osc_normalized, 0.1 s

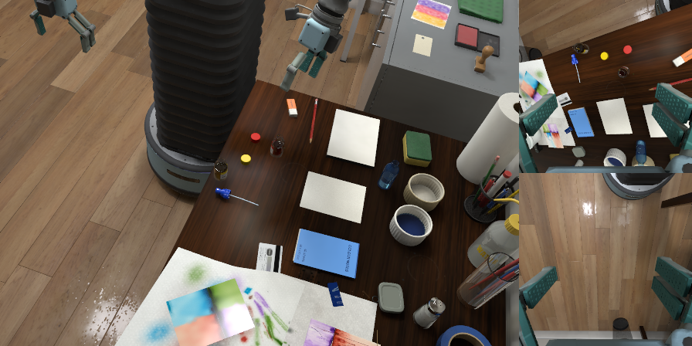R 454 -212 900, 0 0 -100, 0 100 0, 120. L 463 385 997, 28 -18 -94, -92 22 -32, 120. Camera 1280 483 1712, -60 -11 -79, -31 95 11

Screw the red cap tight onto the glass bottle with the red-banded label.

[0.000, 0.000, 0.000, 0.000, 0.000, 0.000, -1.00, -0.011, -0.095, -0.049, -0.091, 0.107, 0.151, -1.00]
